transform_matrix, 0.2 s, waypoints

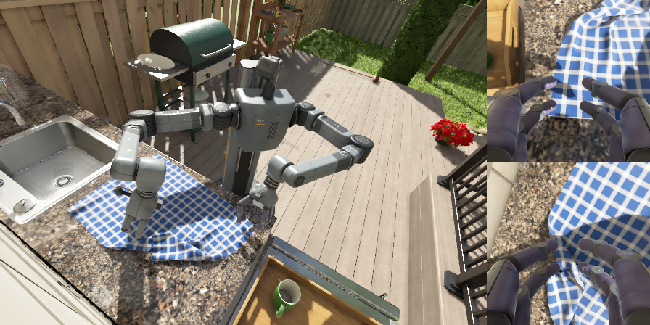R 534 -610 96, 4 -30 -95, -94 32 -14, 31, tips 22 -25 176, 22 25 176, -22 25 176, -22 -25 176. L 570 -203 50, 34 -46 -82, -80 -60 0, 40, tips 22 30 176, 22 -29 176, -22 -30 176, -22 29 176. Camera 1010 -460 864, -66 28 -69, 26 96 14
right matrix: -0.346 -0.937 0.038 0.534 -0.899 0.320 -0.299 -0.610 0.268 -0.138 -0.954 0.096; gripper: 0.031; thumb: 0.022 -0.025 0.176; index: 0.022 0.025 0.176; middle: -0.022 0.025 0.176; ring: -0.022 -0.025 0.176
left matrix: 0.492 -0.804 0.336 0.570 -0.660 -0.595 -0.459 -0.203 0.568 0.004 -0.823 0.050; gripper: 0.040; thumb: 0.022 0.030 0.176; index: 0.022 -0.029 0.176; middle: -0.022 -0.030 0.176; ring: -0.022 0.029 0.176

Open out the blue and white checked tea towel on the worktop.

right matrix: -0.079 -0.996 0.043 0.543 -0.938 0.060 -0.340 -0.589 0.336 -0.067 -0.939 0.090; thumb: 0.022 -0.025 0.175; middle: -0.022 0.026 0.176; ring: -0.022 -0.026 0.176
left matrix: 0.491 -0.804 0.336 0.569 -0.660 -0.595 -0.458 -0.202 0.568 0.004 -0.823 0.044
